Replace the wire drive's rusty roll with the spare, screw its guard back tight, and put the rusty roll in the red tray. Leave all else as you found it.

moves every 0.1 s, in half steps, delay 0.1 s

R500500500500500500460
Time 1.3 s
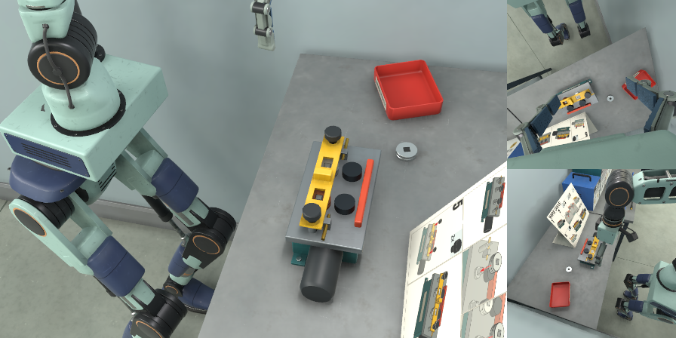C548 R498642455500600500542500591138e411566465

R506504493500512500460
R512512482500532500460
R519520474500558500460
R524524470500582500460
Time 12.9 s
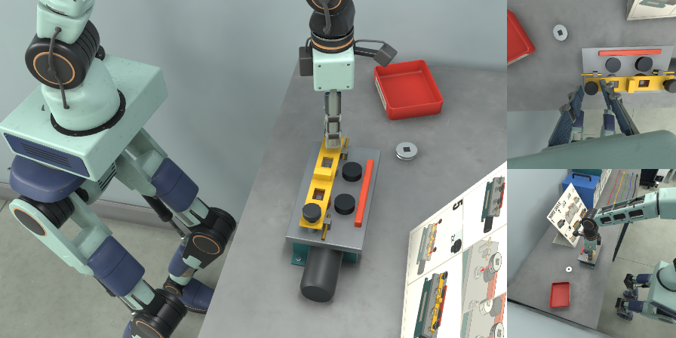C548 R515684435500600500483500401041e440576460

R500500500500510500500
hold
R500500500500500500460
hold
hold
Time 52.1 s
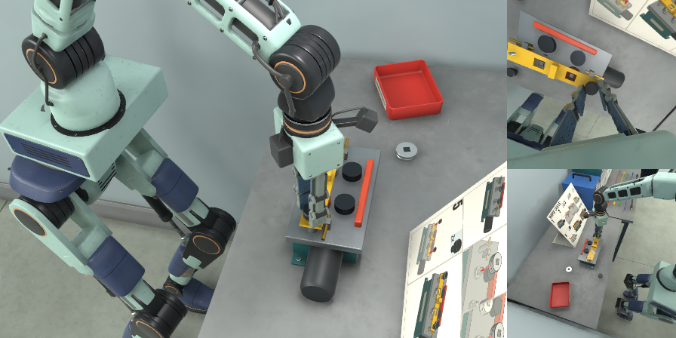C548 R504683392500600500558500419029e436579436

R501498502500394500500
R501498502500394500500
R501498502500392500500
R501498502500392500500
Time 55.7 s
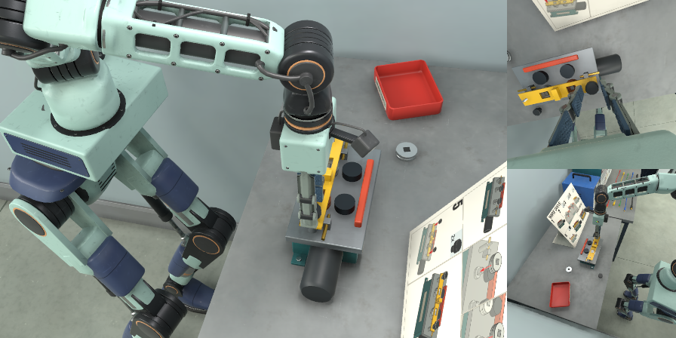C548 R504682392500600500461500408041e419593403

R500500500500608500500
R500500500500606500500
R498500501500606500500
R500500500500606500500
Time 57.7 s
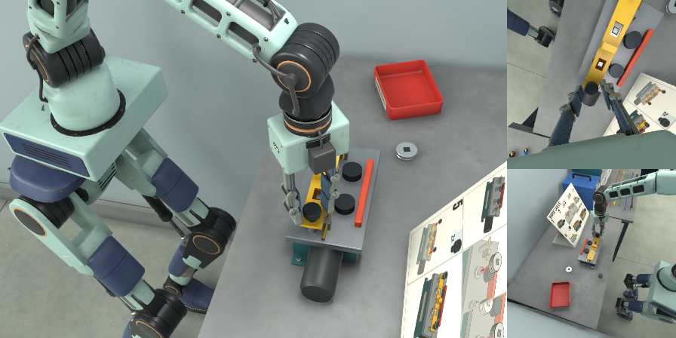C548 R504683392500600500598500521041e433580431

R500500500500608500500
R500500500500608500500
R500500500500606500500
R500500500500604500500e507500512
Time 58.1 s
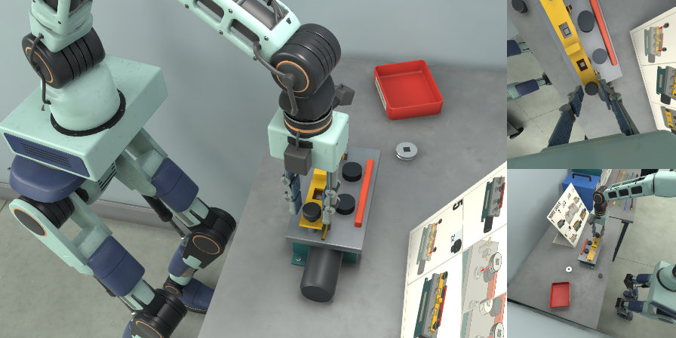C548 R504683392500600500582500443041e436579435

R500500500500608500500
R500500500500608500500
R500500500500606500500
R500502500498606501500
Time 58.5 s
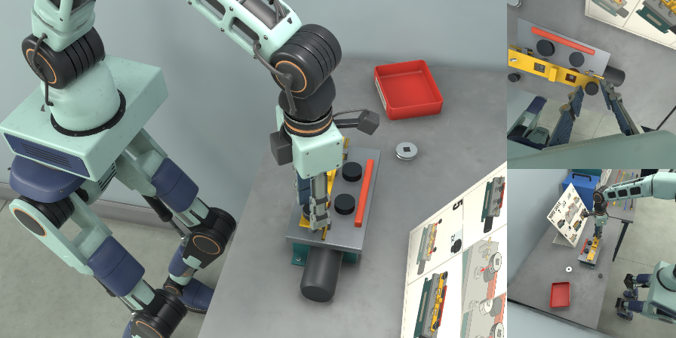C548 R504683392500600501514501401041e438579438

R500502500498606501500
R500500500500582500500
R499500498500540500500
R500500500500510500500
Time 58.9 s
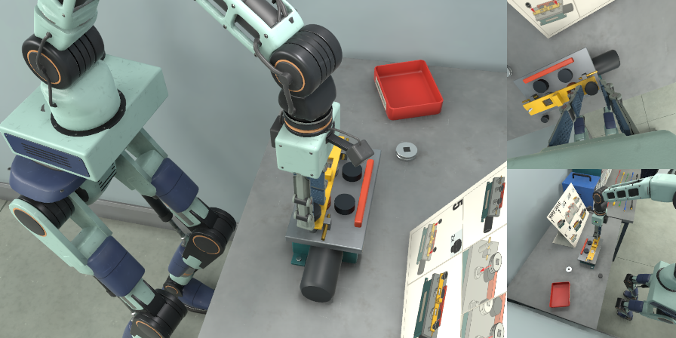C548 R504683392500600500458500409041e440579441

hold
R500500500500500500460
hold
hold
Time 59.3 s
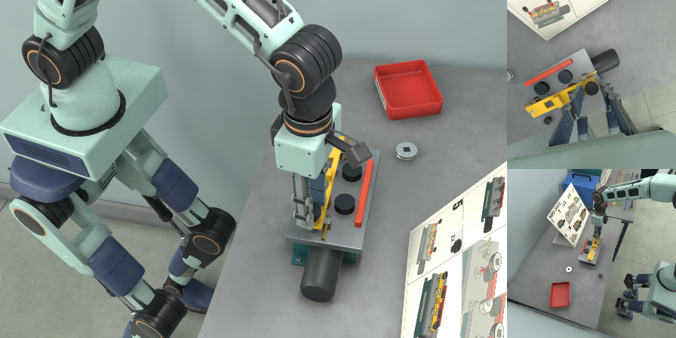C548 R504683392500600500457500410030e440579441

hold
hold
hold
hold
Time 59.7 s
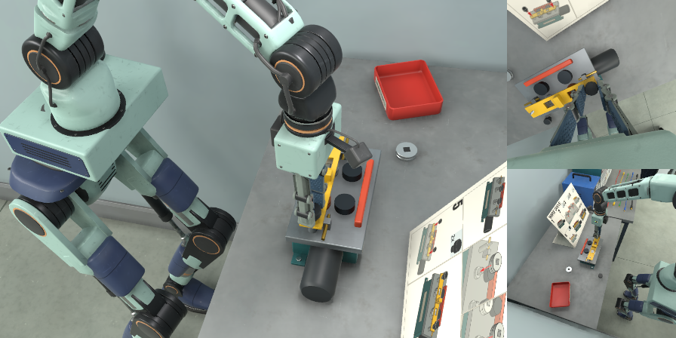C548 R504683392500600500457500410029e440579441

hold
R500500500500454500500
R500498500500408500500e486498482
R500498500500394500500
R500498500500394500500
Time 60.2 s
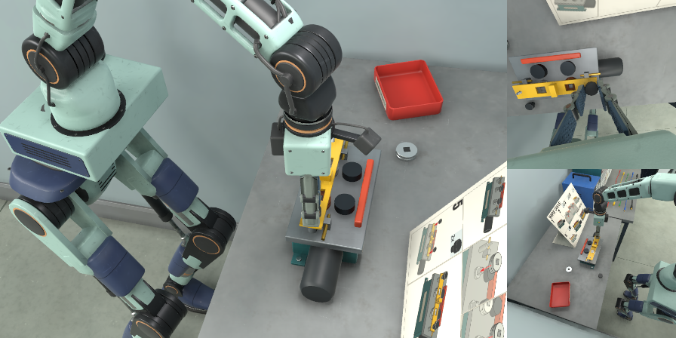C548 R504683392500600500510500400029e438579438

R500498500500392500500
R500498500500392500500
R500498500500394500500
R500498500500392500500
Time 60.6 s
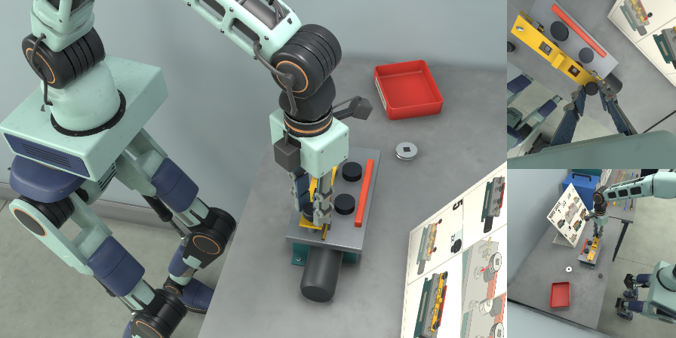C548 R504683392500600500573500432029e436579436

R500498500500394500500e484502479
R500498500500394500500
R500496500500394500500
R500496500500392500500
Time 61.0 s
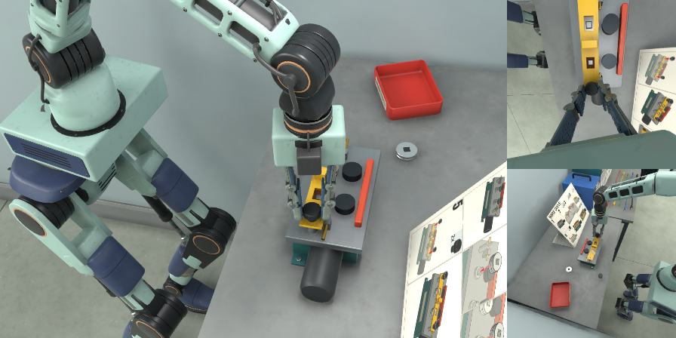C548 R504683392500600500599500517029e433580431

R500496500500392500500
R501496502500394500500
R501496502500394500500
R500496500500394500500e485506476
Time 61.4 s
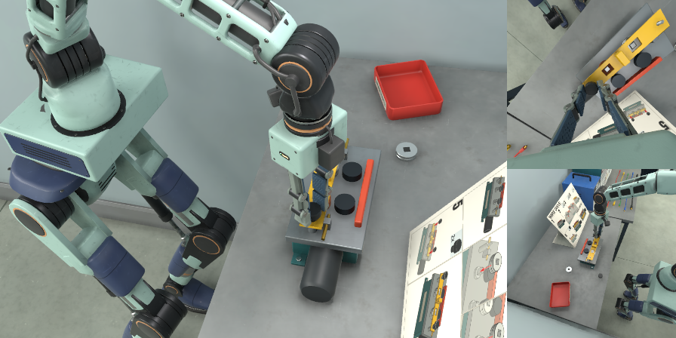C548 R504683392500600500555500584029e430580427

R500496500500392500500
R500496500500394500500
R501494502500392500500
R501494502500392500500
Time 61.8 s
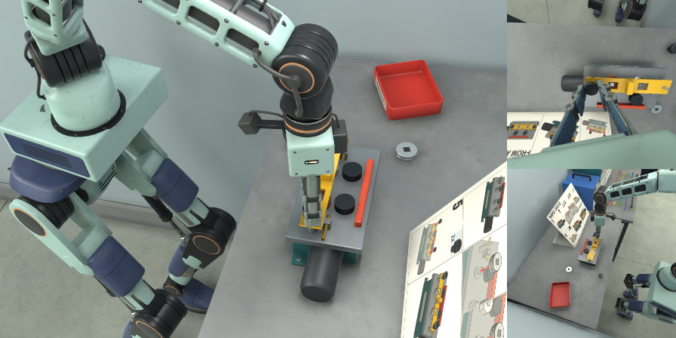C548 R504683392500600500477500597029e427582422

R501494502500392500500e486510473
R501494502500394500500
R501494502500394500500
R501494502500392500500
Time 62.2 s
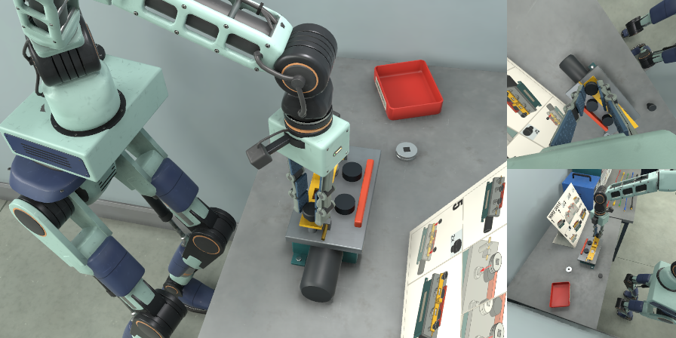C548 R504683392500600500413500548029e424584416

R501494502500394500500
R501494502500392500500e484518468
R501494502500392500500
R501492502500394500500
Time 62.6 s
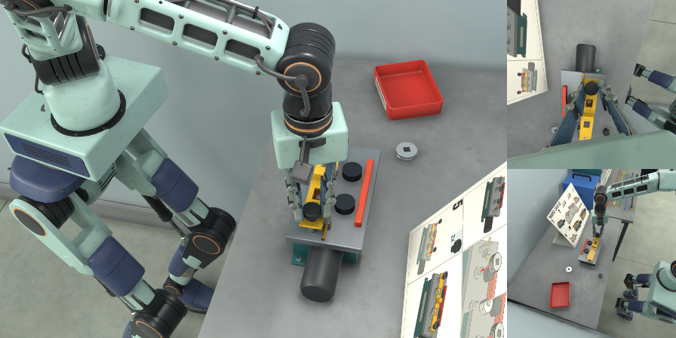C548 R504683392500600500405500468029e421588410

R501492502500396500500
R501492502500394500500
R501492502500392500500
R501492502500402500500e490530467
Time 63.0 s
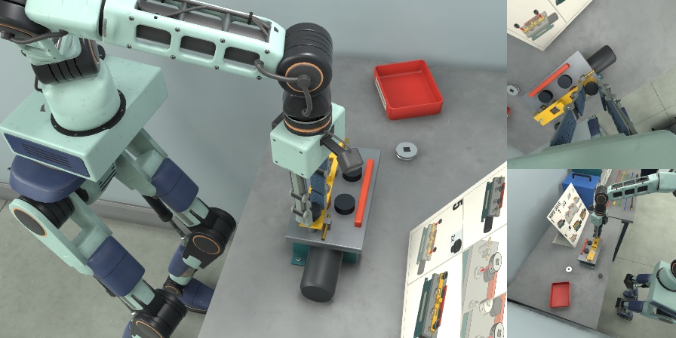C548 R504683392500600500458500409029e419593404

R501492502500438500500
hold
hold
hold
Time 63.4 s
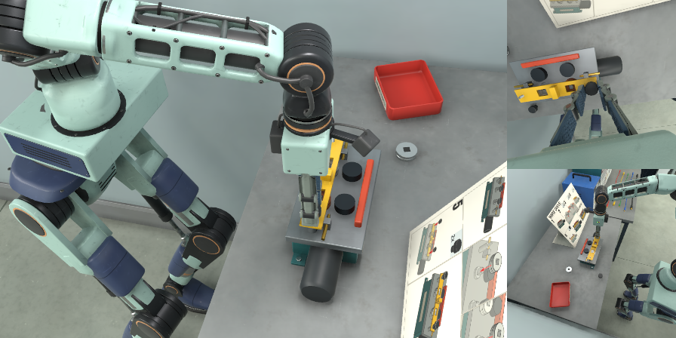C548 R504683392500600500484500401029e418596401

R501492502500500500515
R501492502500500500512
hold
hold
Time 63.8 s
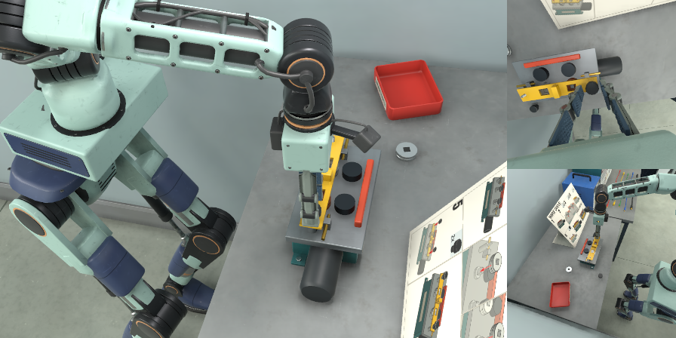C548 R504681392500600500484500401041e418596401

R498502501500524500500
R498502501500568500500
R500502500500598500500
R500500500500606500500
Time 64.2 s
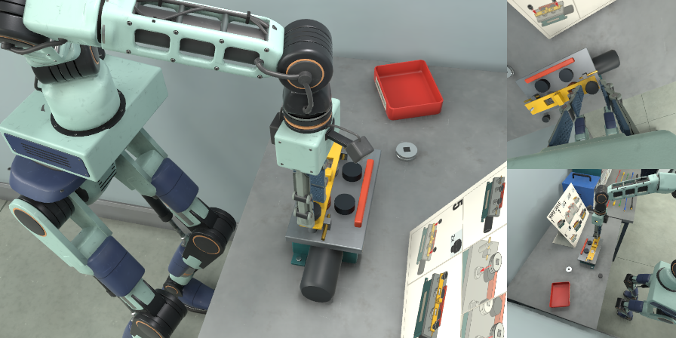C548 R504682392500600500443500418041e419592405

R500500500500608500500
R500500500500606500500
R500500500500608500500e509482525
R500500500500608500500
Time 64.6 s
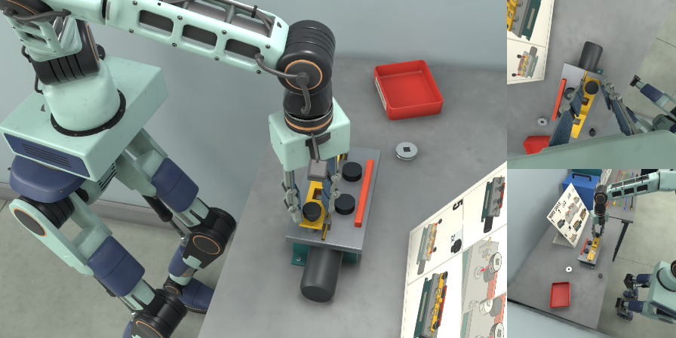C548 R504682392500600500401500487041e422587411

R499500498500604500500
R500500500500604500500
R500500500499608498500
R500500500500606500500
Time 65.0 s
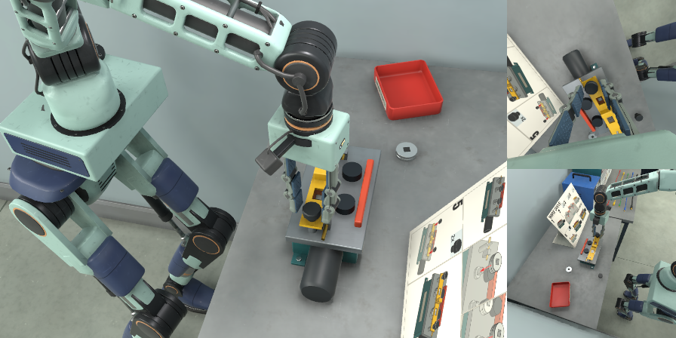C548 R504682392500600500423500563041e425584418

R500500500500604500500
R500500500500606500500
R498500501500606500500e510494518
R499500498500608500500
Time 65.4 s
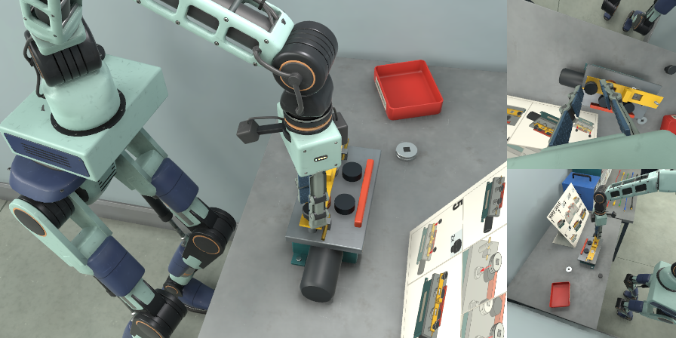C548 R504682392500600500493500600041e428581423

R499500498500606500500
R501500502500606500500
R500500500500608500500
R500500500500606500500
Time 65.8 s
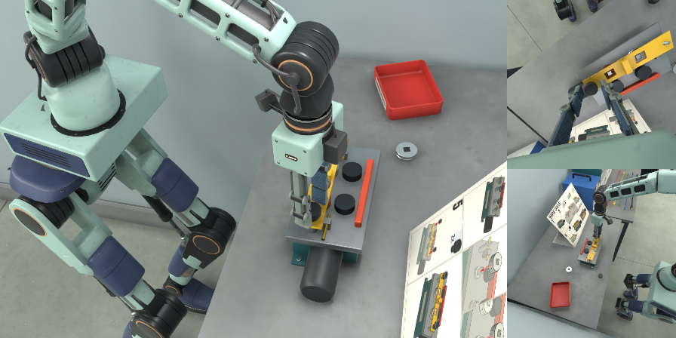C548 R504682392500600500568500573041e431580428

R500500500500606500500
R500502500500606500500
R500502500500606500500e507498512
R500500500500606500500
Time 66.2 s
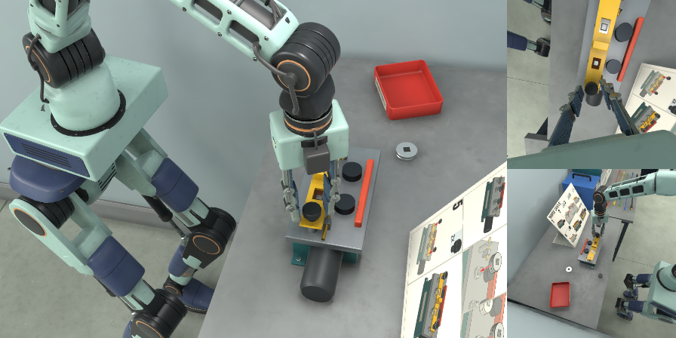C548 R504683392500600500600500501041e433579432

R499500498500608500500
R500500500500608500500
R500500500500606500500
R500500500500606500500
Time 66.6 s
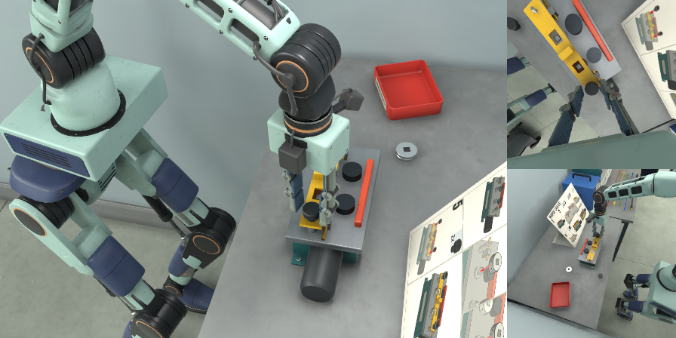C548 R504683392500600501568501427041e436579436

R500500500498604501500
R500500500498606501500
R500500500499608498500
R500502500499606498500e507500510
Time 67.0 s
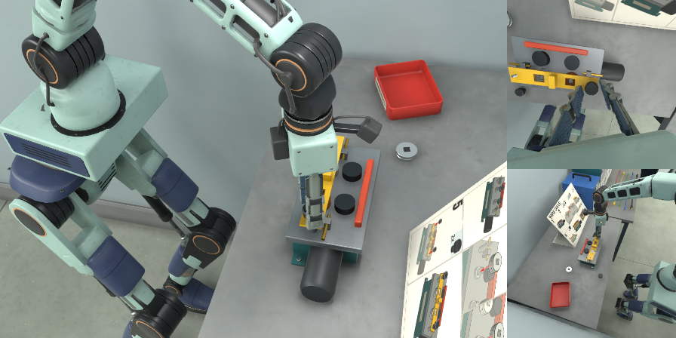C548 R504683392500600500493500400041e438579440

R500500500500582500500
R500500500500538500500
hold
hold
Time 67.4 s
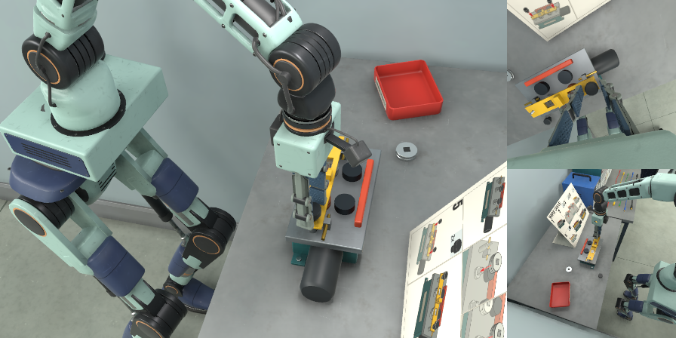C548 R504683392501600500457500410041e439579441

R500500500501498502460
hold
R500502500500500500500
R500500500
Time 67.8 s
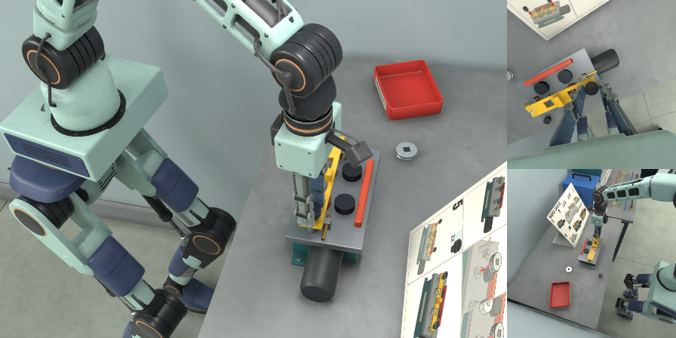C548 R504683392500600500457500410029e439579441

hold
hold
hold
hold
R500500500500454500500
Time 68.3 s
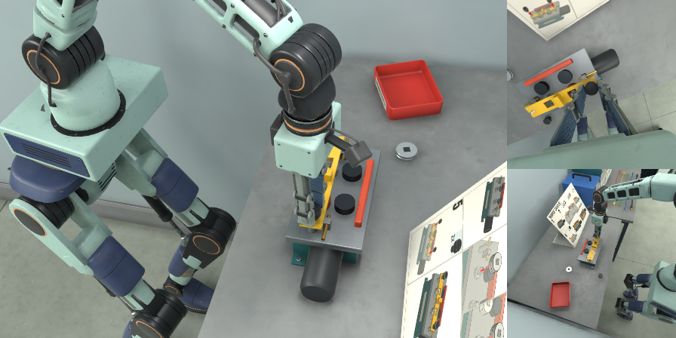C548 R504683392500600500457500410028e439579441

R500500500500408500500
R500500500500394500500
R500500500500394500500
R500498500500390500500
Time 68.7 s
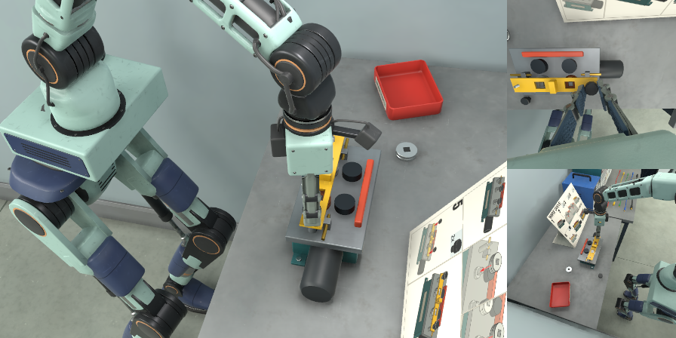C548 R504683392500600500520500402028e437579438

R500498500500392500500
R500498500500394500500
R501498502500394500500e487502480
R501498502500392500500
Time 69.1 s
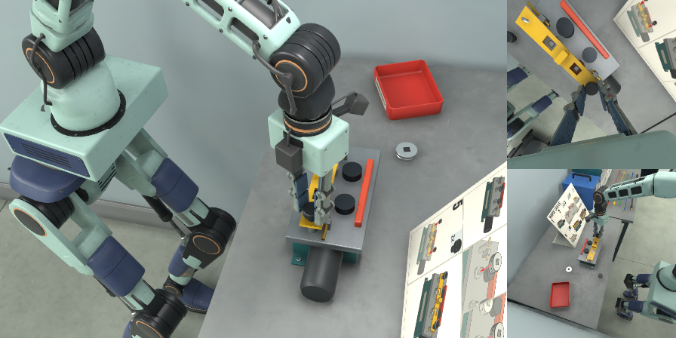C548 R504683392500600500586500448028e434579434

R501498502500394500500
R501498502500394500500
R501498502500394500500
R501496502500392500500
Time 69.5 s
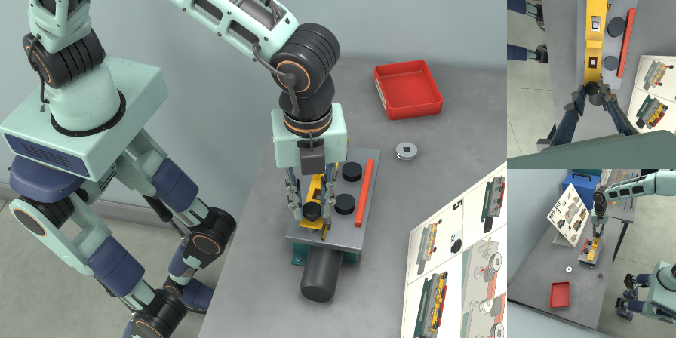C548 R504683392500600500596500527028e432580430

R501496502500392500500e486504478
R501496502500394500500
R501496502500394500500
R501496502500392500500
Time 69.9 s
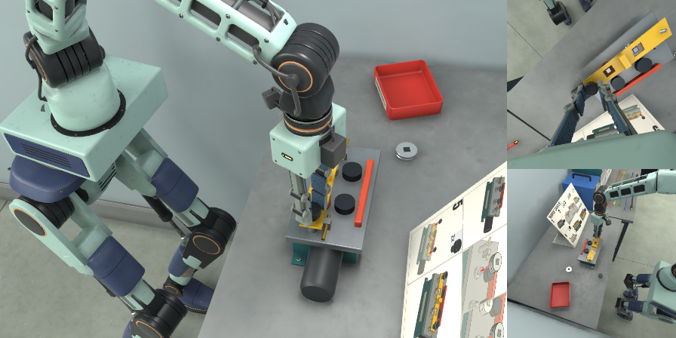C548 R504683392500600500546500589028e429581426

R501496502500392500500
R501496502500392500500e484508474
R501496502500392500500
R501496502500394500500
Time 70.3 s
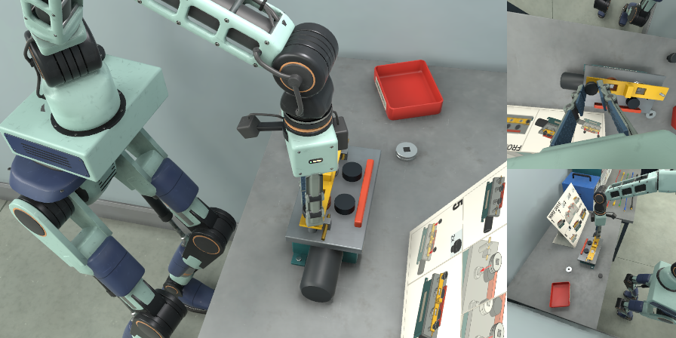C548 R504683392500600500466500594028e426583420

R501494502500392500500
R501494502500394500500
R501494502500394500500e484514472
R501494502500392500500
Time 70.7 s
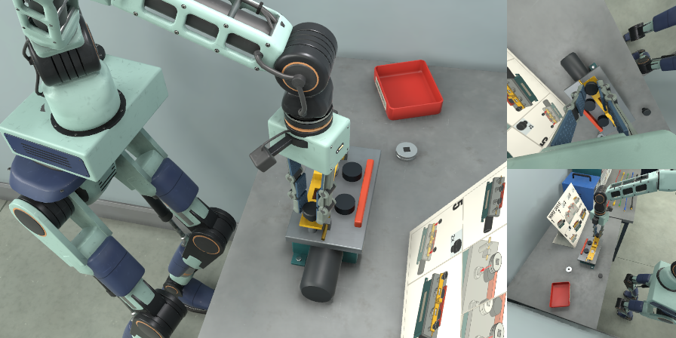C548 R504683392500600500408500540028e424585415

R501494502500392500500
R501494502500392500500
R501494502502392499500
R501494502500394500500e485524465
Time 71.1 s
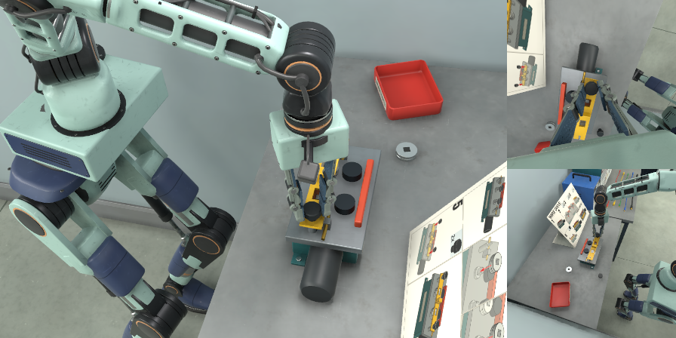C548 R504682392500600500409500459028e421589409

R500500500500396500500
R500502500502394499500
R501502502502402499500
R501500502500438500500
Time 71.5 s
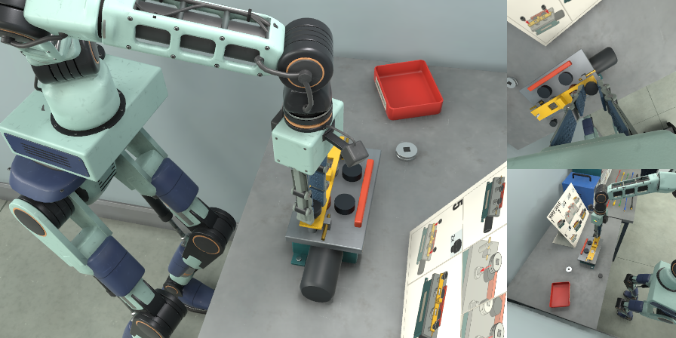C548 R504681392500600500467500406028e418595402

R501500502500480500500
hold
hold
R500488500502502499500
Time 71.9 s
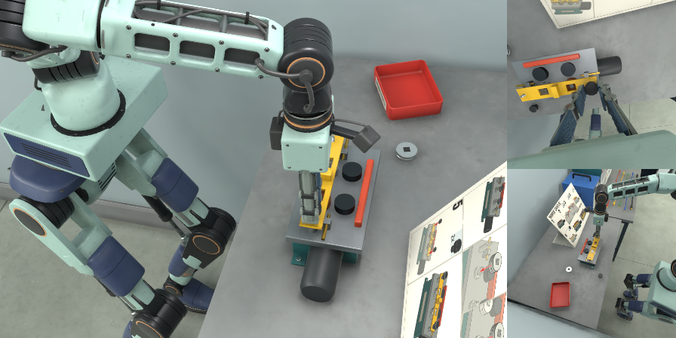C548 R504681392500600499484499401028e418595401

R496474500502508499500
R476476491500536500500
R454490481498566501500e468472521
R444508476501586502500
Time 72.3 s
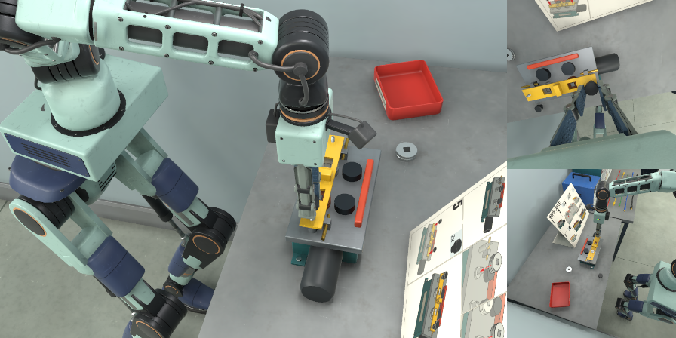C548 R501677391500600500465500406028e413591404

R445522478503600501500
R447532479500606500500
R450536480498604501500
R453540481500606500500
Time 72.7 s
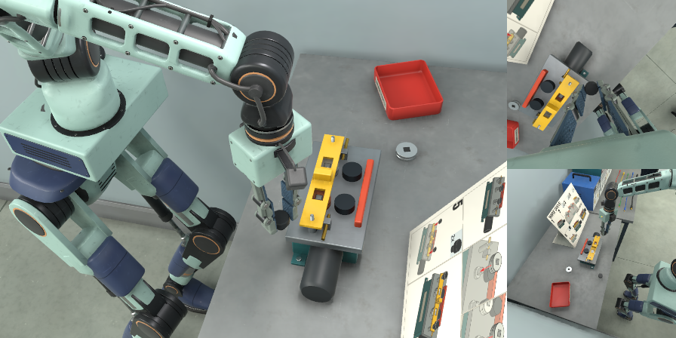C548 R489683386500600500410500456028e409584411

R458546483500606500500
R466552487500604500500
R474554490500600500500
R482558493500590500500e518504496
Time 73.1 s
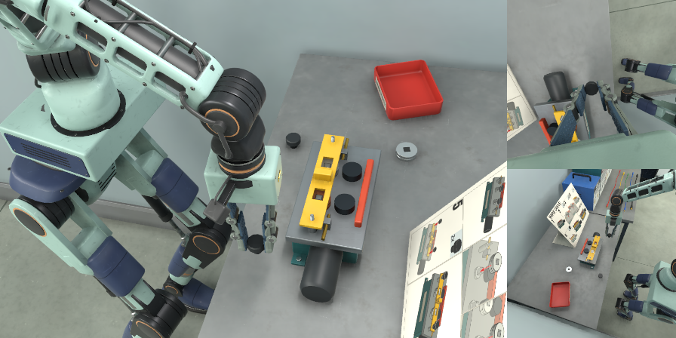C548 R480694383500600500406500534028e410582415

R489560496498570501500e519510489
R495552498498540501500
R498536501500512500500
R498526501500502500500
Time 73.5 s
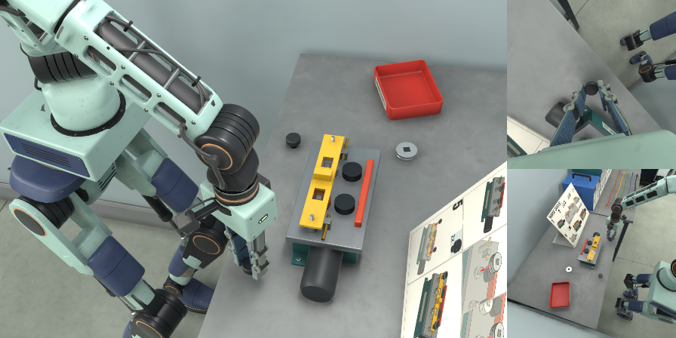C548 R478706382500600500429500571028e414585412

R500518500
R500508500
hold
hold
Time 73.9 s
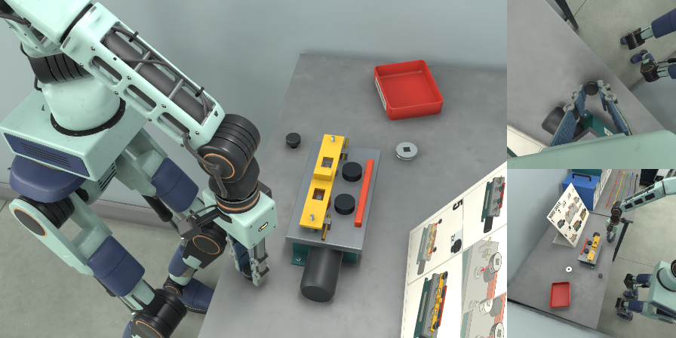C548 R478708382500600500429500571028e415585411

R500504500500500500516
hold
hold
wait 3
R500500500
